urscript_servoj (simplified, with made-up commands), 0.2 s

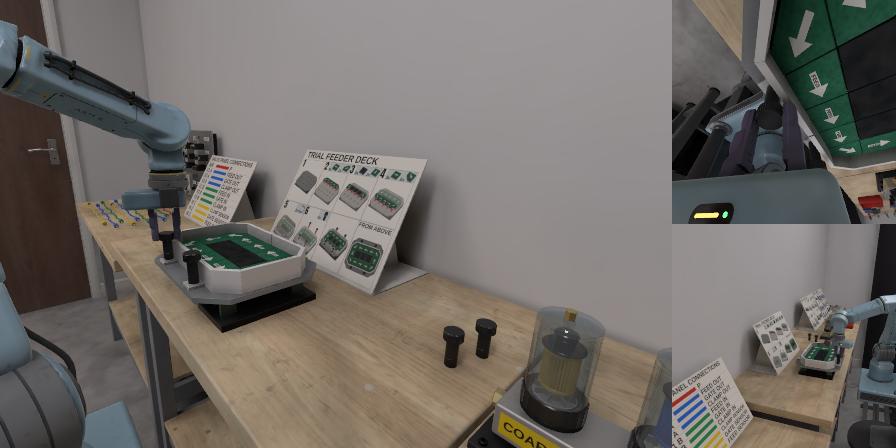R joints -110 30 -81 110 9 80 102, 316 321 118, 0 0 -100, 95 -30 0, 26. Torso joints 381. Base. Camera 124 -380 315, 64 73 -26, 75 -66 2
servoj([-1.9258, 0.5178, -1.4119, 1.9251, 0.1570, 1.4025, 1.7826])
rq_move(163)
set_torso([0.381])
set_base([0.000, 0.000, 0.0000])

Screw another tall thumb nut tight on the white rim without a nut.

servoj([-1.9427, 0.5600, -1.4706, 1.9293, 0.1820, 1.4420, 1.9038])
rq_move(255)
